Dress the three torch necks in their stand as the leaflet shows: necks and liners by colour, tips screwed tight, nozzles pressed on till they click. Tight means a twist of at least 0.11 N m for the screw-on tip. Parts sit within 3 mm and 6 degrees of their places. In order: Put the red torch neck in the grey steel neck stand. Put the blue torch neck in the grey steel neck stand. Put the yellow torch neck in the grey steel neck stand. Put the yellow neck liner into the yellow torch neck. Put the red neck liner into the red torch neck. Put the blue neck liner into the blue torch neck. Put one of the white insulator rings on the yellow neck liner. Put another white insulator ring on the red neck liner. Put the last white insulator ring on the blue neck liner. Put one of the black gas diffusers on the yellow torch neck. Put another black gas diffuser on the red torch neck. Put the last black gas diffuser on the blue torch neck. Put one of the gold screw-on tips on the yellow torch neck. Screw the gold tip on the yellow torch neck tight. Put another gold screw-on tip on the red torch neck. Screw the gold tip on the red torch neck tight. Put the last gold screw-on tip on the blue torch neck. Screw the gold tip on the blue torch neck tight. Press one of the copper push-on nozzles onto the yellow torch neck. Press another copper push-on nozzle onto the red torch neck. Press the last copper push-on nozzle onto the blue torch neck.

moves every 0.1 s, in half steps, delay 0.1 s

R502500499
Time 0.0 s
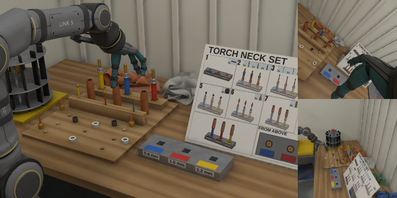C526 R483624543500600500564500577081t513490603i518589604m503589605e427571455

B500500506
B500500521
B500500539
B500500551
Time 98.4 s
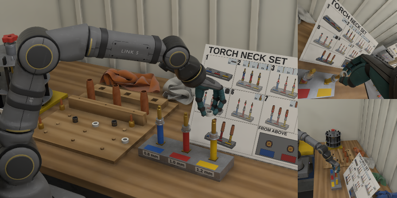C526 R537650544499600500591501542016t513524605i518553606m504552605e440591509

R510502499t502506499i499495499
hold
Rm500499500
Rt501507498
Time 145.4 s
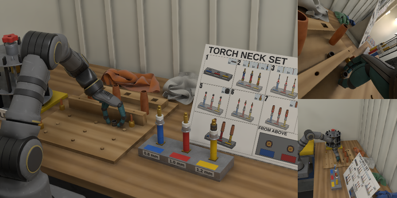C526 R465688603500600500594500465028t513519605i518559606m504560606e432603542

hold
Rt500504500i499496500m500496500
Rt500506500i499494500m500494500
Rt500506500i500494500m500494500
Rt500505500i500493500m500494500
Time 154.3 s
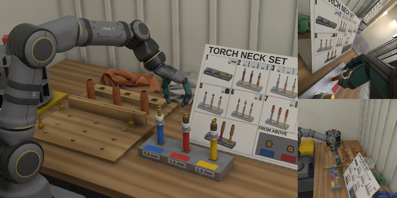C526 R511653568499600498594500466029t513519605i518560605m504560606e434591520

R412548622489496505500e519534569
R414554622489496505500
R414558622489496505500
R415560619489496505500
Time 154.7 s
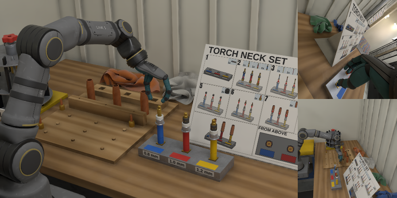C526 R498660587497600492595500468029t513519605i518560605m504560606e437597531

R415562619488496503500
R416562617490498503500
R419560612492498502500
R428554599
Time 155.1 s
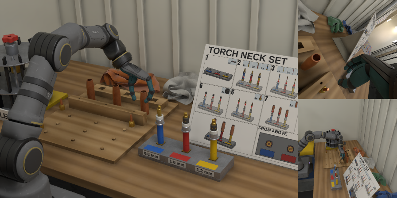C526 R485669605495599486595500469029t513519605i518560605m504560606e437608546

R440544581
R457532556498498501500
R476518532
hold
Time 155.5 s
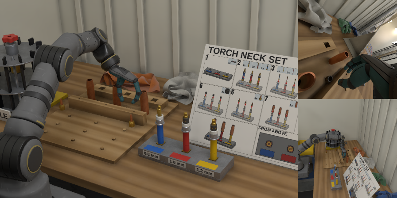C526 R476676617495599484595500470029t513519605i518560605m504560606e435618555

hold
hold
hold
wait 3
R502520499t500503499m500498499
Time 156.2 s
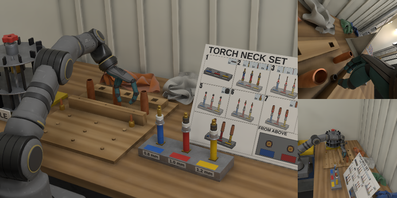C526 R475676618495598483595500470029t513519605i518560605m504560606e435619555

R501540498501502502500t500508499i499497500m500497499
R501556498t500502499i499500500m500499499
R501558498t500505499i500498500m500499500
R502550499t500497500
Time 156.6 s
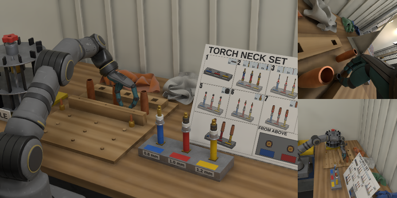C526 R475683618494598483595501470023t513523604i517559605m504558605e435621556

R500540500i500499500
R500526500t500497501
hold
hold
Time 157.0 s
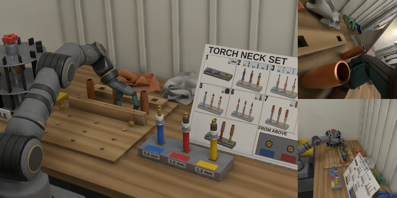C526 R475688618494598484595501469025t513521604i518558605m504558605e436622557

hold
hold
Rt500506500i500496500m500495500
hold
Ri500496500
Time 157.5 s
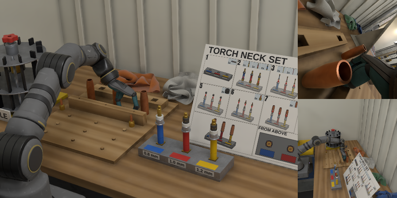C526 R475688618494598484595501469018t513524605i518555605m504554605e436622557

Rt500505500i500496500m500495500
Rt500505500i500496500m500495500
Rt500500499i500496500m499500500
Rt500503499i500499500m500499499
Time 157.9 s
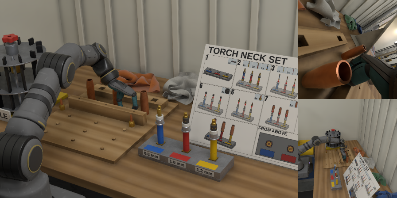C526 R475688618494598484595501469013t513526605i518552605m503552606e436622557

Rt500508498i500497499m500498499
Rt500507498i500499499
Ri500498499
Rm500497499
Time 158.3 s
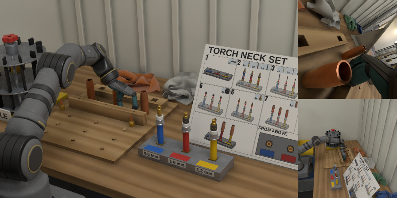C526 R475688618494598484595501470012t513528604i518553605m503552606e436622557

Rt500504499
hold
R501490498
R501472498
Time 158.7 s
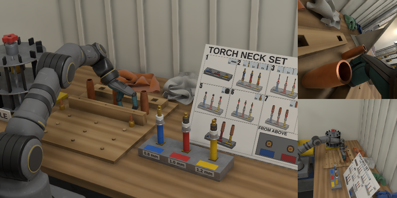C526 R475688618494598484595501470012t513527604i518552605m503552606e436622557

R504444493
R508412485
R518388468
R527372449t501506499i500497499e508428446
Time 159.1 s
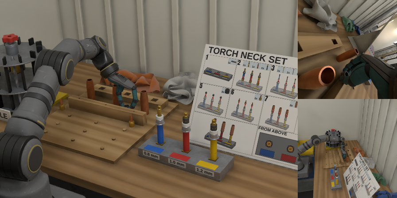C526 R476678617494598484595501470012t513527604i518552605m503552606e435618554

R538370427500498500500i500496499e509416429
R548380412t501507498m500497498
R556394397500496500500
R561410383
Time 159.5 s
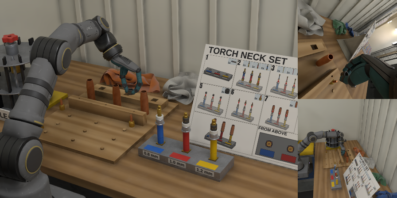C526 R482659605494599484596501471011t513528604i518552605m503552605e436605543

R567428375498496501500i499496499
R571444368
R573464366
R573482366500498500500
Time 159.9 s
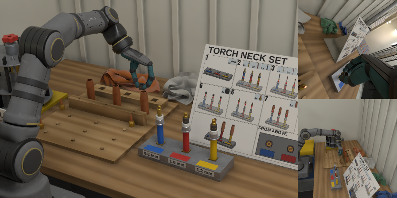C526 R492650586495599484596501473011t513528604i517552605m503552605e435595528

R564496378
R553506400
R537508432
R522508461
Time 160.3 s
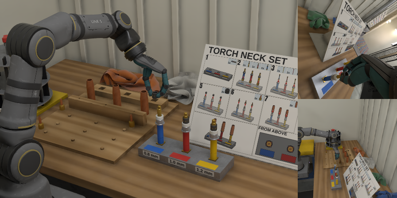C526 R501650569495599484596501473011t513528604i517552605m503552605e432590518

hold
hold
hold
hold
Rt499506499
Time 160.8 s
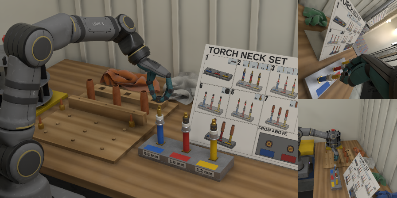C526 R502650567495599484596501473011t513528604i517552605m503552605e432590517

hold
hold
R501502502
R499506504
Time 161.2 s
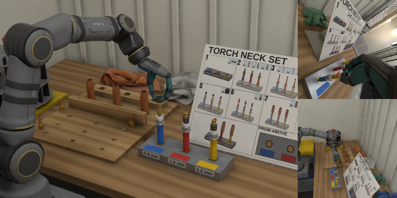C526 R502650567495599484596501473012t512528605i517552605m503552605e432590517

R499510504
R499514502
R500518500
R500520500
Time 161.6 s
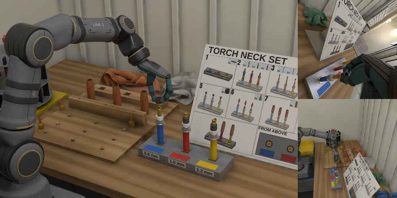C526 R502652568495599484596501473012t512528605i517552605m503552605e432590518

R502522499
R500524500
R502524499
R500524500
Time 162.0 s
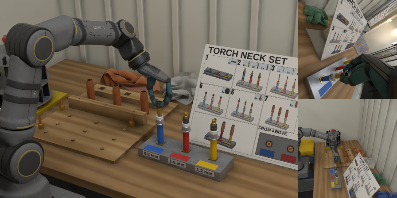C526 R502655568495599484596501473012t512528605i517552605m503552605e433590518

R502524499
R500526500t501507498m501498500
R500522500
R500518500
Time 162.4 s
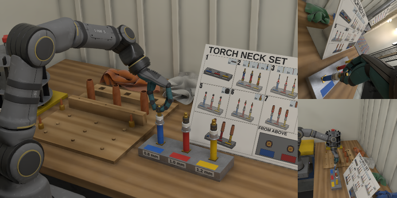C526 R502659567495599484596501473012t512528605i517552605m503552605e433591519

hold
hold
R502502499
hold
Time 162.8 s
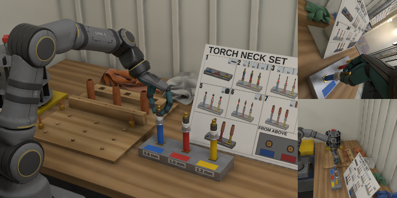C526 R502661567495599484596501473012t512528605i517552605m504553606e433591519

hold
Rt501503499i500498499m500498499
Rt500499500i500499500m500499500
Ri500501500m500501500
Rt500499500i500502500m500502500
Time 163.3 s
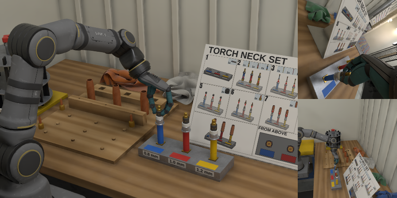C526 R502661567495599484596501473013t512526605i518552605m504553606e434591519

Rt500498500i500503500m500503500
Rt500497500i500503500m500504500
Rt500493500i500507500m500506500
Ri500505500
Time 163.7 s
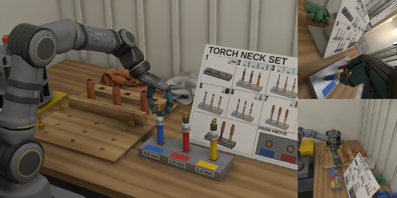C526 R502661567495599484596501473018t512525605i518555605m504556606e434591519

Rm500503500
hold
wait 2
R501490502
R501474502
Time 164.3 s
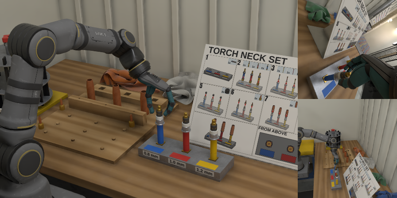C526 R502661567495599484596501473028t512519605i518560605m504560606e433591519

R492456508500496500500
R475440522500488500500
R449444541500476500500
R420460562502464499500
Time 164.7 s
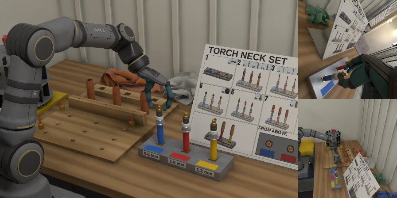C526 R500655569495599484597501476028t512519605i518560605m504560606e431590518

R399484578504452499500
R387504587504440499500
R384516590506428500500
R384524590507416502500
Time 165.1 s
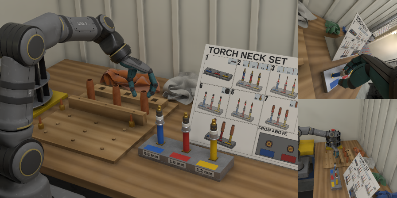C526 R486652581500599485600500501028t512519605i518560605m504560606e426588515

R384528589507404504500
R387530587507394504500
R389532585508388506500
R393534584508384506500
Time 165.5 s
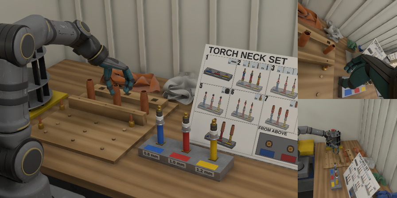C526 R468656594505599489587501549028t512519605i518560605m504560606e422587512

R393534584508384508500
R393536586508384508500
R394536588507388509500
R394538590507394509500
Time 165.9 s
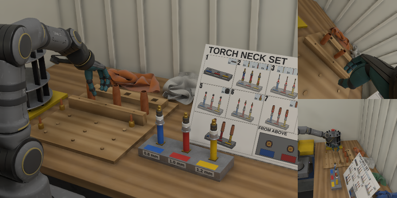C526 R451662607506600495544502590028t512519605i518560605m504560606e423588514

R394538590505404509500
R390540591505414509500
R392540590504426507500e560544583
R396540587502438508500
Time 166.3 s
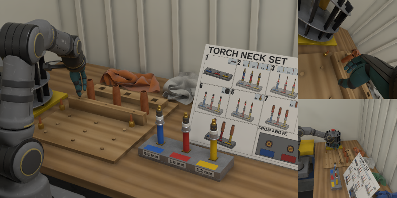C526 R435668621503600499495501600028t512519605i518560605m504560606e430592524

R407534578502452506500
R426528562501466504500
R448520544501478504500
R470512525
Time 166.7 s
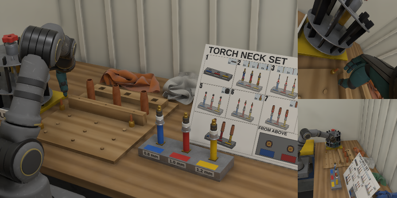C526 R420673632501600500469501595028t512519605i518560605m504560606e435599536

R487506512501494502500
hold
hold
hold
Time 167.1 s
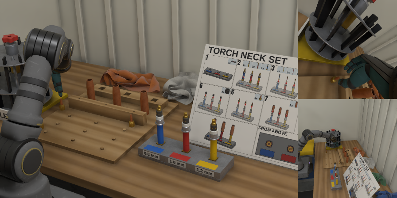C526 R418674634500600500466500594028t512519605i518560605m504560606e435600537

hold
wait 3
R504522499
R506544498
R506566498
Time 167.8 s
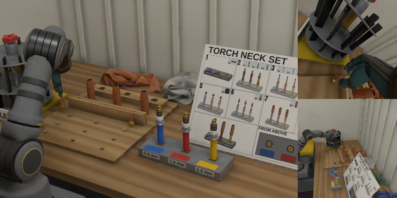C526 R418676634500600500466500594028t512519605i518560605m504560606e436601538

R504570499
R502562499
R502548499
R502530499
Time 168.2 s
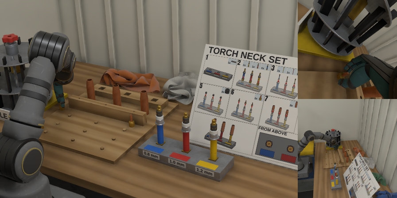C526 R418686634500600500466500594028t512519605i518560605m504560606e437604541

R502516499
hold
hold
hold
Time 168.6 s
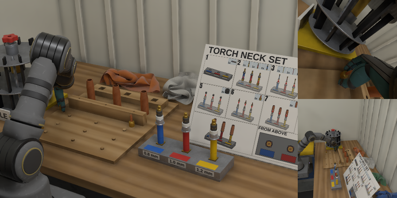C526 R418688634500600500466500594028t512519605i518560605m504560606e437605542

hold
Rt500508500i500495500m500494500
hold
Ri500495500m500494499
Rt500506499i500495500m500494499
Rt500506500i500495500m500494500
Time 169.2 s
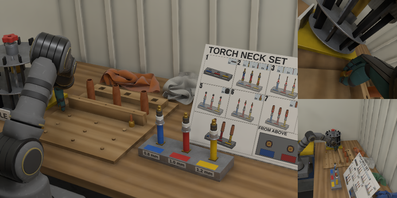C526 R418688634500600500466500594016t512526605i518555605m504554605e437605542

Rt500502500i500497500
Rm499500500
Rt501506498i500496499m500500499
Rt501510496i500494498m500499498
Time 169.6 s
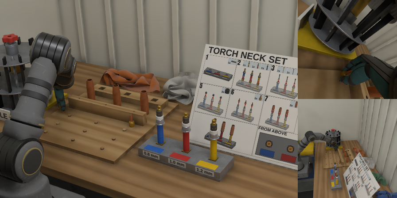C526 R418688634500600500466500594013t512527605i518553606m503551605e437605542

hold
Rt501509497i499493498m500496499
Ri499492498
hold
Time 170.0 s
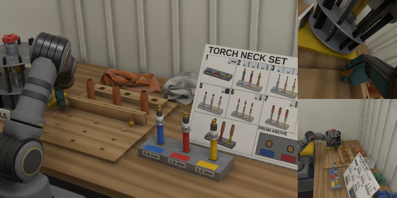C526 R418688634500600500466500594010t512529604i518553606m503550605e437605542

R502488499
R502472499
R512446490
R529422477
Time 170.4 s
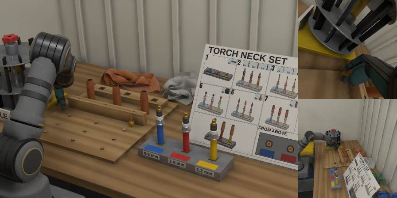C526 R418685634500600500466500594010t512528604i518552606m503550605e437604541

R555410458501502502500
R579408441
R597418425
R609428416500502500500
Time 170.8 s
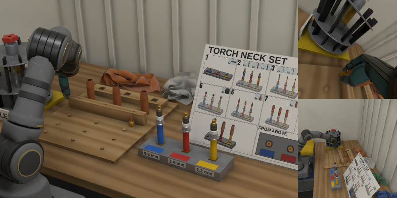C526 R426674628500600501467499594010t512528604i518552606m503550605e439599533

R616440411
R620448408498504501500
R622454408
R623458405498504501500
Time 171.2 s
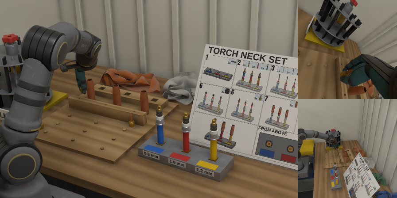C526 R446663614500600501468499595010t512528604i518552606m503550605e440592517

R625462403
R625466403500504500500
R625468405500504500500
R625470405498506501500
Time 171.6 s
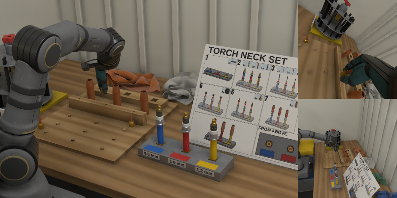C526 R464658599500600501470499595010t512528604i518552606m503550605e438590510

R627472404
R627474404498504501500
R626476402500504500500
R626478402500506500500
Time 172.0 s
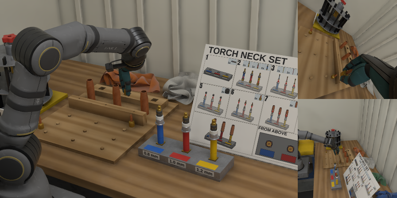C526 R483654585500600501472499596010t512528604i518552606m503550605e440590506

R626478402
R625480405
R627482404498504501500
R627484404
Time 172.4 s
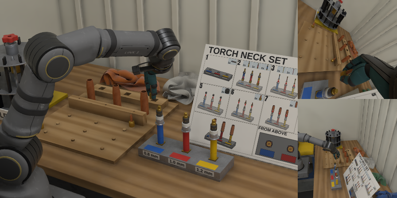C526 R500651572500600501474499597010t512528604i518552606m503550605e446592503

R626488402498504501500
R626490402
R623492405499504498500
R622496408
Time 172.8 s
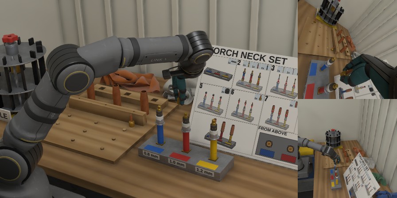C526 R519649557499600500476499597010t512528604i518552606m503550605e457599500

R606502419
R586512435
R558514455
hold
